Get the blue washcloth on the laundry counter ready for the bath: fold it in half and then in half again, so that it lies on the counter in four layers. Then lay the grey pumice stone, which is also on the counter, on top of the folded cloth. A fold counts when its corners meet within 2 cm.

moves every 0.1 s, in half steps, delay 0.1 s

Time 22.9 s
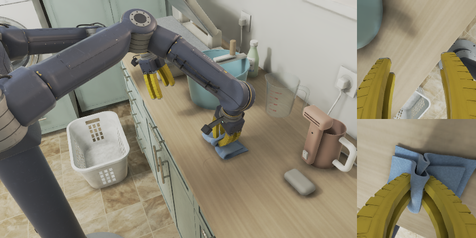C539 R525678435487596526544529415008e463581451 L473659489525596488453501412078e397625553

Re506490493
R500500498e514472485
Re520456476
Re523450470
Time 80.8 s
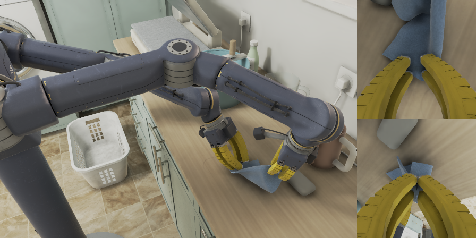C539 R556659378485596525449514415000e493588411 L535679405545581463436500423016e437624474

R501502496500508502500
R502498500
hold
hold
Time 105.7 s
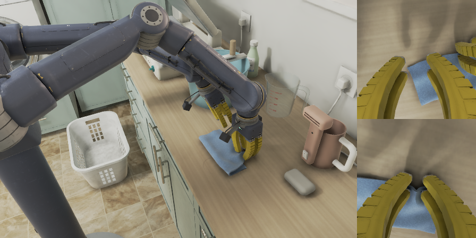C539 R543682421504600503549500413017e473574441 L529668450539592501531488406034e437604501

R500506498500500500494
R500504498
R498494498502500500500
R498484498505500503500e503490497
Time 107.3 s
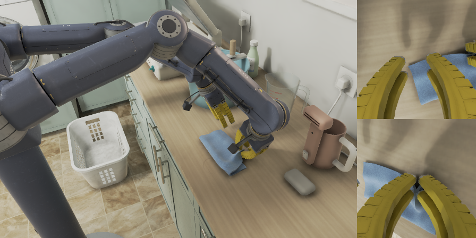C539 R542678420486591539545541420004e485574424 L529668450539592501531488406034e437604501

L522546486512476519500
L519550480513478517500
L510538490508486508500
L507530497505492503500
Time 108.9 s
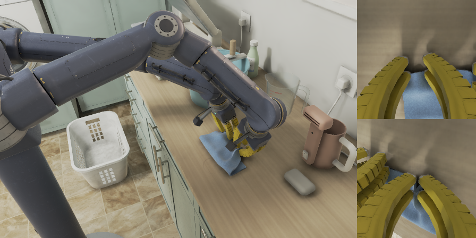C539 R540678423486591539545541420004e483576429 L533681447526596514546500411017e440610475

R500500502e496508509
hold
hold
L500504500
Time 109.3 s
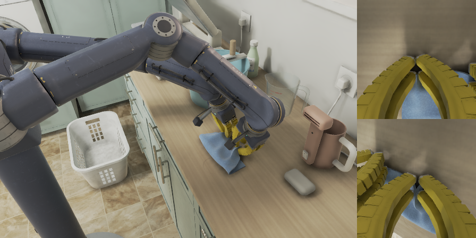C539 R540678424486591539545541420004e481578431 L533681447526595514546500411000e440610475

hold
R500500500
R495494497498500500500e491500510 L498494500
R485484493496500499500e483492521 L495482497
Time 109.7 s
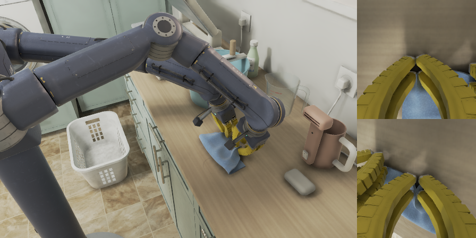C539 R540678424486591539545541420004e482578431 L533681447526595514546500411000e440610475

R477476491495500497500 L489470495497500497500
R476474488495500497500 L484466490491500496500
R474474486493500496500 L480464489485500495500
R474474486491500496500 L476464486483500492500
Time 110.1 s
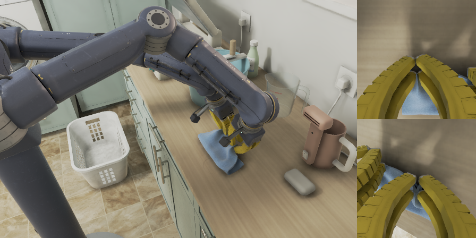C539 R536673422488593536545537419004e477574435 L530675446528595511546497411000e440607483

R474472486491500496500 L474464488483500492500e488478569
R474472486492498498500 L473462486483500492500
R480482489494498499500 L480472489487500495500
hold
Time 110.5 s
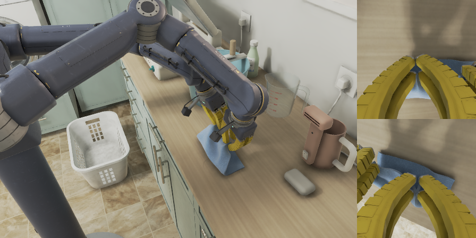C539 R530667419491595530546531417004e472569441 L525667443534594500545483412000e438602498

L500498498
hold
R500500500
hold
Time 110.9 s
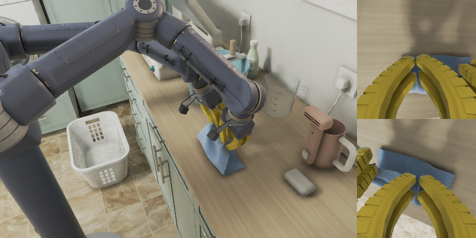C539 R529666418491595529547529417004e471568442 L524666443535594497545480413000e438602500

L500500500
hold
hold
hold
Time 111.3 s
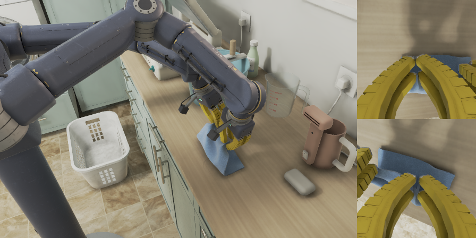C539 R529666418491595529547530417004e471568442 L524666443535594497545480413000e438602500

hold
hold
hold
hold
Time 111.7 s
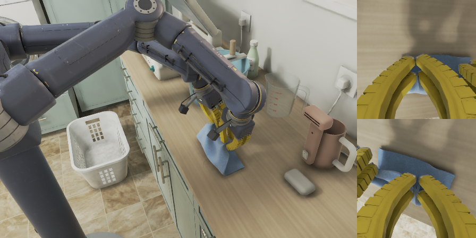C539 R529666418491595529547530417004e471568442 L524666443535594497545481413000e438602500

hold
hold
hold
hold
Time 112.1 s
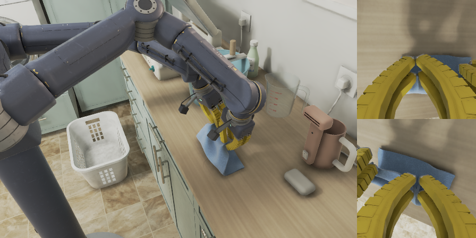C539 R529666418491595529547530417004e471568442 L524666443535594497545480413000e438602500

hold
hold
hold
hold
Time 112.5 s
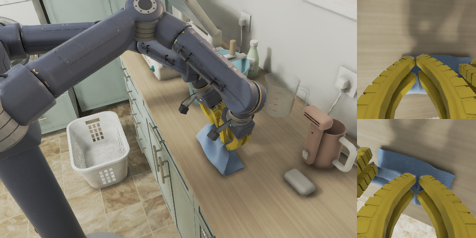C539 R529666418491595529547530417004e471568442 L524666443535594497545480413000e438602500

hold
hold
hold
hold
hold
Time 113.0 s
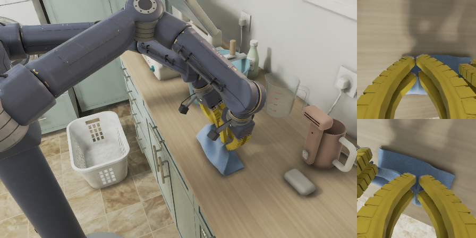C539 R529666418491595529547530417004e471568442 L524666443535594497545480413000e438602500

hold
hold
hold
hold
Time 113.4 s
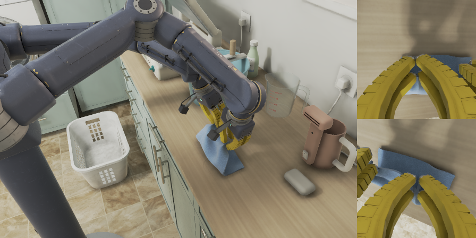C539 R529666418491595529547530417004e471568442 L524666443535594497545480413000e438602500

hold
hold
hold
hold
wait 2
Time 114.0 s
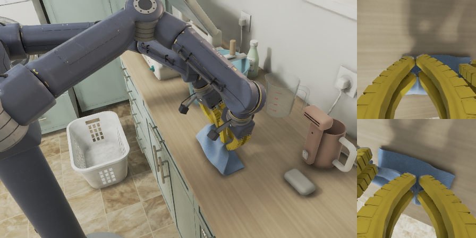C539 R529666418491595529547530417004e471568442 L524666443535594497545480413000e438602500

hold
hold
hold
R510512492498508500500 L510510492498508500500
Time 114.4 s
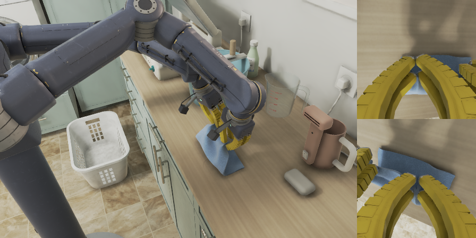C539 R529666418491595529547530417004e471568442 L524666443535594497545480413000e438602500

R520524486494514499500 L519522482496514499500
R522530484495516497500 L521528480498516498500
R521528488495514497500 L520524486498514498500
R518526494497508497500 L518524494
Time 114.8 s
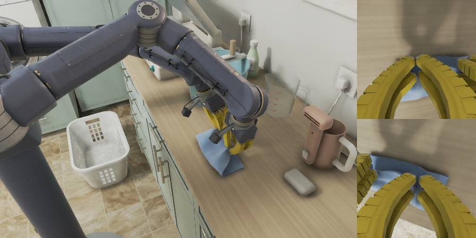C539 R532671416494596527540527412004e472573442 L527670440535593493537479410000e438606496

R515526497 L515526497
R512524501e510516492 L512524503
R511524505 L509522504
R507516504 L505516503
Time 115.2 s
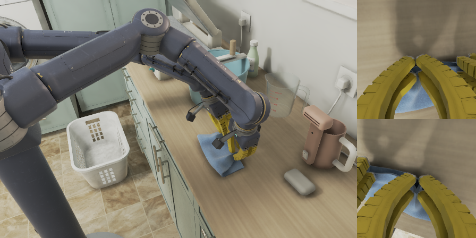C539 R536676415496597525537525411004e474578441 L530675439535593491535478409000e438610492

R502504500
L500500500
hold
hold
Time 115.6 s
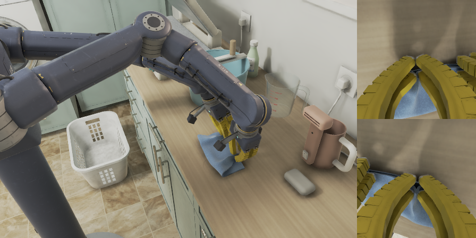C539 R537678415496597525537525411004e474580440 L531677439535593491535478409000e438612491

hold
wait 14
R500508500500502500500 L502506500500504500500
R500512500500504500500 L504512501500506500500
R500510500500504500500
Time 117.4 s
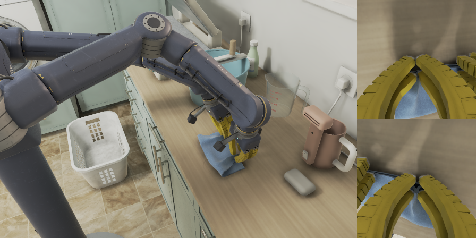C539 R537679415496597525537525410004e474580440 L531677439535593491534478408000e438612491

hold
L500500500
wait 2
Re507482489
Re513464478
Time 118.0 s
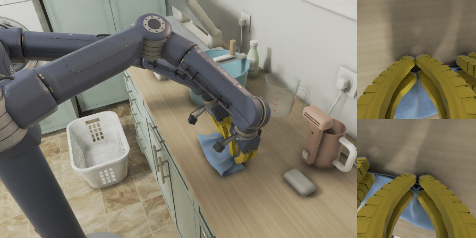C539 R537680415497597525535525410004e474581440 L532679439535593490532478408000e438613490

Re516458473
Re517458471
R500500498500500500532e514462473 L500500500500500500535
R502500492 L496500507
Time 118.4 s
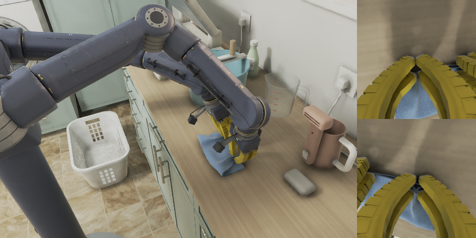C539 R537680415497597525535525410004e477573435 L532679439535593490532478408000e438613490

R503500486 L495500515
R505498485 L496500520
R506498483 L495498513
R505500487 L495498511
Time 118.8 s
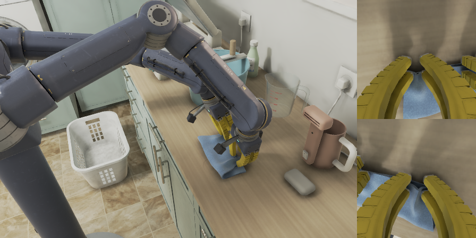C539 R537680413497597526535525410026e479570432 L531678442535593490532478408019e437613493

R504502493
L500500502
R501498496 L500494500
R501476494 L497472505
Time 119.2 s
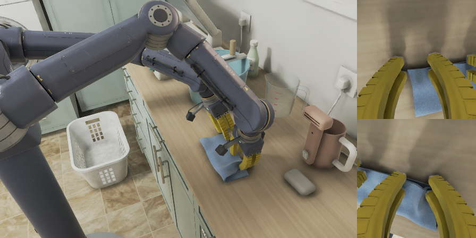C539 R538679411497597525535525410036e480570431 L530678444535593490532478408037e437613495

R502454490 L489448512500502500500
R497444493500500500500 L468444522502518498500
R490448498 L449456527505536497500e478472581
R485454505 L429466533507550495500
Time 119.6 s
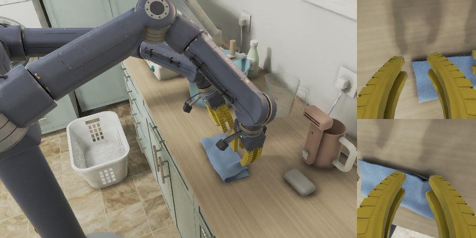C539 R538672410497597525535525410037e479564431 L528671445535593490530478407037e436608503

R480458506 L412474535509560496500
R476462507 L407478540509562496500
R473464508 L408482545510562494500
R471466512496500501500 L410488551509562496500
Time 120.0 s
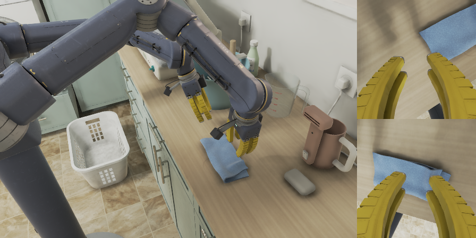C539 R534661411497597525535525410037e474557433 L509663454533592481486485402037e427605524

R468468513491502502500 L415494559511560498500
R466474515489502504500e459482534 L418498563509556496500
R466476515489502502500e458484533 L417502565509556496500
R463476516489502502500e455488537 L419502568509558498500
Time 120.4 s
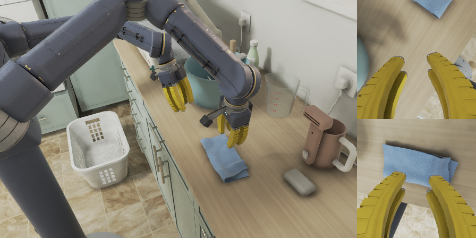C539 R527654413496598520534520408037e466552440 L490661466528593475444494417037e413606543

R466478515489502504500e457492535 L426502563509554498500
R479486510493502503500e473496520 L452502540504534499500
Re492498506 L483502513
hold
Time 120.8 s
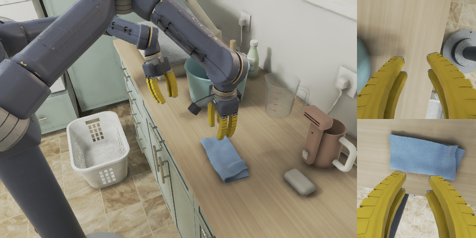C539 R520650417496599514532514406037e457550447 L476661479521593471419500441037e400608555

hold
hold
hold
R522520486494500499500 L500500500500500500540
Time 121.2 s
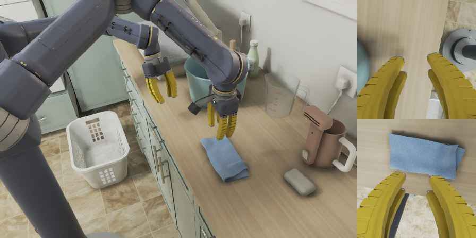C539 R520650417495599514532514406037e458550446 L475661479521593471419500442037e400608555

R541538472489500495500 L500500500500500500540
R548548468489500495500 L502502500500500500540
R549546466489500495500e536546486 L500500500500500500540
R548544468489500495500 L500500500500500500535
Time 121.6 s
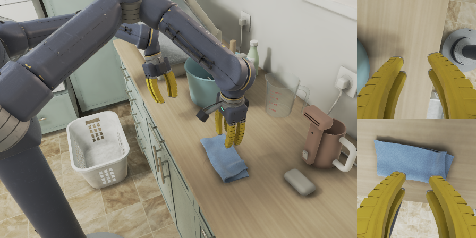C539 R527657412497600507532508406037e463558446 L476661479520593471419500442044e401608555

R546542469489500495500
R529526482493500496500
R510508494
hold
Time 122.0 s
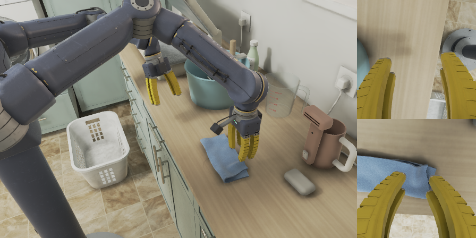C539 R536665406499600500532501405037e469567443 L476661479520593471419500442078e401608555

hold
hold
hold
hold
R513526505
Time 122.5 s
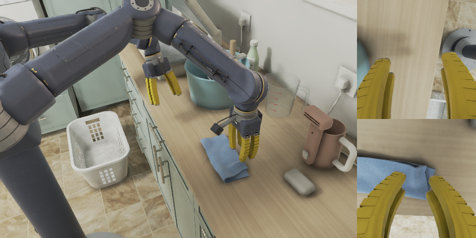C539 R536665406500600500532500405037e469567443 L476661479520593471419500442080e401608555

R526552512
R524556510
R515544505e514532491
R507536504e510520494
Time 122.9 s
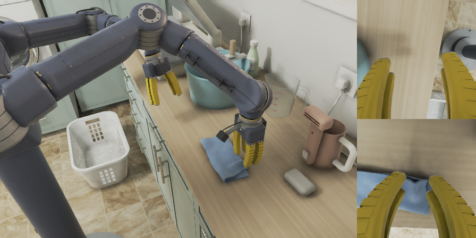C539 R541674408499600500532500405037e472574442 L476661479520593471419500442080e401608555

R502528502 L500500500
R500516500
hold
R500500500500500500497
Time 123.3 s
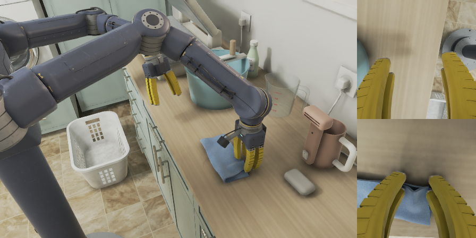C539 R541679408500600500532500405037e473578441 L475661479521593471419500442080e401608555

hold
hold
hold
R500500500500500500496
hold
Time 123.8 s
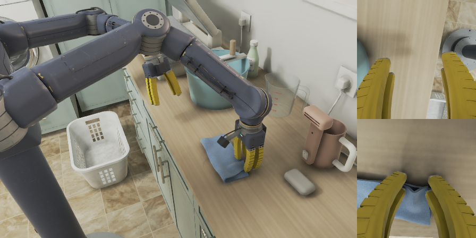C539 R541679408500600500532500405035e473578441 L475661479520593471419500442080e401608555

hold
R500502500500500500490
R500504500500500500490
R500502500500500500490
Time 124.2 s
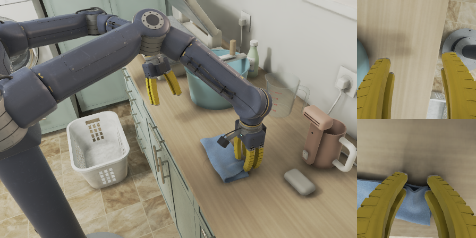C539 R541680408500600500532500405028e473578441 L475661479520593471419500442080e401608555

R500500500500500500490
R500498500500500500490
R500500500500500500490
R500500500500500500492
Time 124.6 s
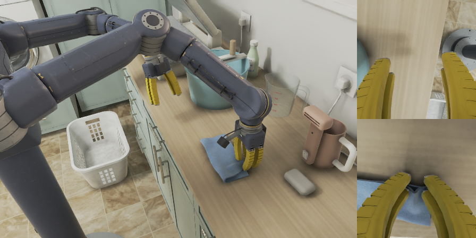C539 R541680408500600500532500405017e473578441 L475661479520593471419500442080e401608555

R500500500500500500492
R500500500500500500492
hold
hold
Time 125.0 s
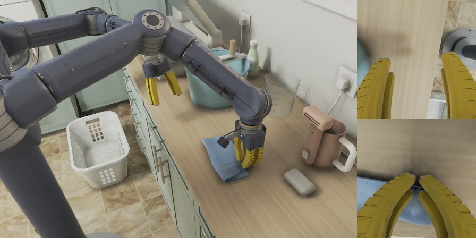C539 R541680408500600500532500405007e473579441 L475661479520593471419500442080e401608555

R500498500
R497488503
R493478505
R490476506
R491476504
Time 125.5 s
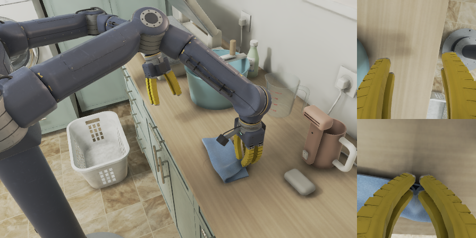C539 R540677409500600500532500405007e472577442 L475661479520593471419500442080e401608555

R489474504
R487474505
R487478505
R489478504
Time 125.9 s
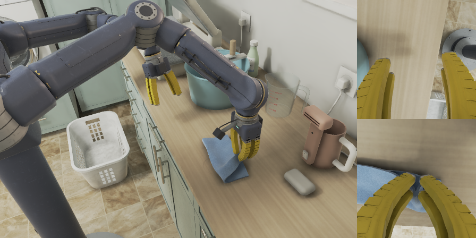C539 R538672409500600500532500405007e469573444 L475661479520593471419500442080e401608555

R493486503
R498496502
hold
hold
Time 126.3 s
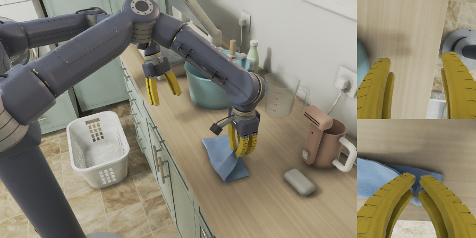C539 R536669410500600500532500405007e468570445 L476661479520593471419500442080e401608555

L523502470500506500530
L547506439498512498500
L557508423497512497500
L555506428497512497500
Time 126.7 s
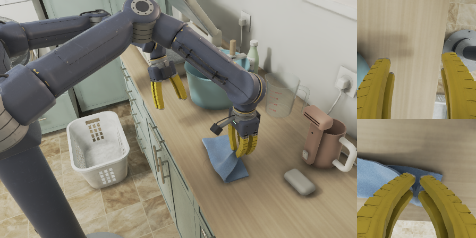C539 R536669410500600500532500405007e468570445 L482662470519593469415500447080e406609550

L555506428497512497500
R500500498 L557508429497512497500
L557510437497512497500
R500500500 L558512443497512497500
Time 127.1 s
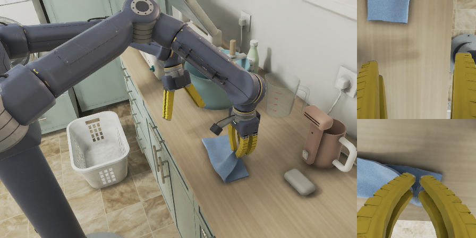C539 R536669410500600500532500405007e468570445 L493663456517592465411499454110e419612535

L558516452497510497500
L561520456497508497500
L562522461499506496500
L562522463499506496500
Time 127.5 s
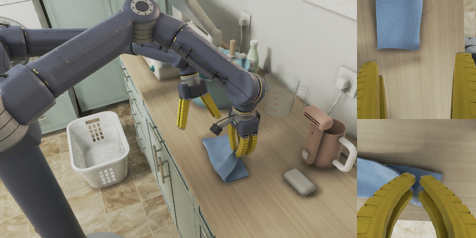C539 R536669410500600500532500405007e468570445 L507667444514591461407499462110e427616519

L561522465497508495500
L558522468498508498500
L535514479
L512506492501500496500
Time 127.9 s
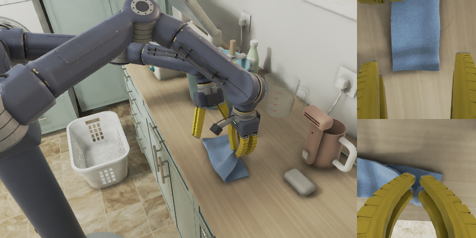C539 R536669410500600500532500405007e468570445 L519672438513590459405499468110e434618501

hold
hold
L505516487
L507532477
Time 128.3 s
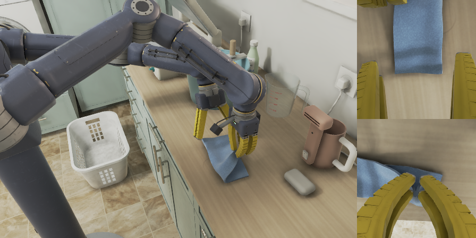C539 R536669410500600500532500405007e468570445 L520672437514590459405500468110e435618499

L507536477
L503528486
L499522494
L497514497
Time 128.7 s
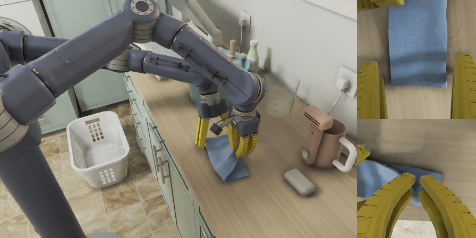C539 R536669410500600500532500405007e468570445 L521680432514590459405500468110e435621494

L492506498
L488502497
L489500495
L489498495
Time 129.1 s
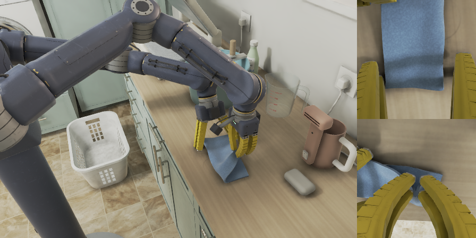C539 R536669410500600500532500405007e468570445 L520681432514590459405501468110e434623495

L488500497
L488500497
hold
hold
